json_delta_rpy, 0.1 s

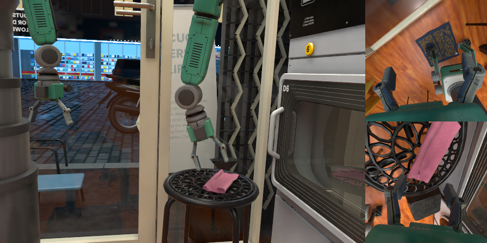R 451 -363 542, 4 -36 -93, 6 -93 36, 74. L 441 172 630, 0 0 -100, 0 -100 0, 116. Base. Camera -419 -417 811, 97 17 -16, 18 -98 4

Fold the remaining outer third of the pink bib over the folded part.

{"right": {"position": {"x": 0.2, "y": -2.8, "z": 7.7}, "rotation": {"roll": 2.7, "pitch": 0.4, "yaw": -2.6}, "grip": 0.84}}
